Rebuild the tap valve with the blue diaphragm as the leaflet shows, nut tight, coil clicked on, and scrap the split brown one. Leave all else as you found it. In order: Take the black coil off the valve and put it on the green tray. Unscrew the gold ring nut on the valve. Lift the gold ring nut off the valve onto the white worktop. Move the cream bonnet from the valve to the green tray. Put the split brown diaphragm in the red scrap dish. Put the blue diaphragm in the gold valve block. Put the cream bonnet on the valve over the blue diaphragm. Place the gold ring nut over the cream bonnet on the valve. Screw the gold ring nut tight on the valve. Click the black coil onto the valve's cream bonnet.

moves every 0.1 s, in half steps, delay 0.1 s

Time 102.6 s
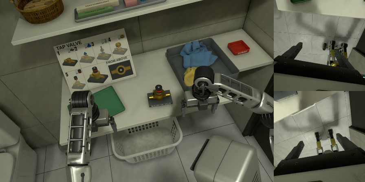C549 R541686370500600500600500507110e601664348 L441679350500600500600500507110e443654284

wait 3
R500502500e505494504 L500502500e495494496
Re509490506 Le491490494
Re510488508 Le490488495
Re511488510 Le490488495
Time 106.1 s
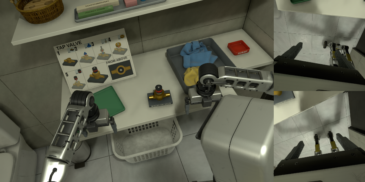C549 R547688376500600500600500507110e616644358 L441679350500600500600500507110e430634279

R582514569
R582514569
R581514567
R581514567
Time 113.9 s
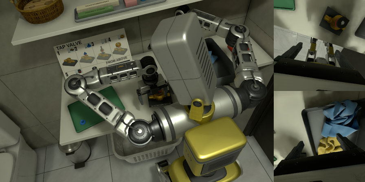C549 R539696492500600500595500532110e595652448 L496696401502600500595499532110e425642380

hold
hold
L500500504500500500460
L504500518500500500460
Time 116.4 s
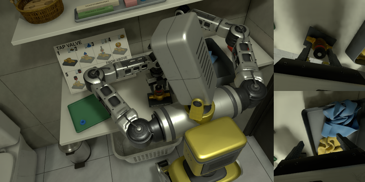C549 R539696492500600500595500532110e595652448 L502713428500600500595500532056e437650397

L501498502500500500460
L501500502500500500460
L497500499500500500490
L497500499500500500490
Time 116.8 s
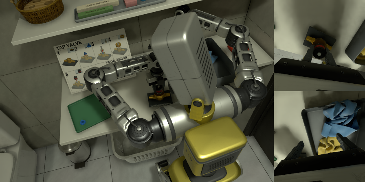C549 R539696492500600500595500532110e595652448 L502712428500600500595500532035e437650397

L497500499500500500490
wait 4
L497492499
L497482499
L500468500500510500500
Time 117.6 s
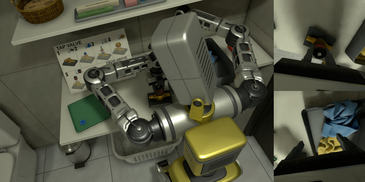C549 R539696492500600500595500532110e595652448 L502711428500600501595500532035e437649396

L500462500498520501500
L497452499500534500500e500476493
L494448499500544500500
L482452497500548500500
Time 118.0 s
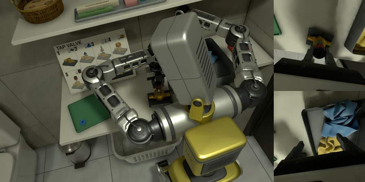C549 R539696492500600500595500532110e595652448 L502702428500600500599500513035e437646395

L466464495500550500500
L440484490500550500500
L415504484498550501500
L402516482498550501500
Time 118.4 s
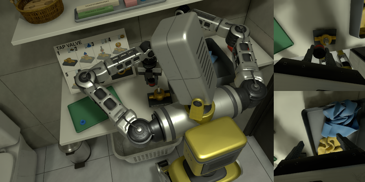C549 R539696492500600500595500532110e595652448 L489697426500600500596500472035e428647387

L400518482500550500500e439526427
L400518486500550500500e448520426
L399516489501552502500
L399516489499552503500
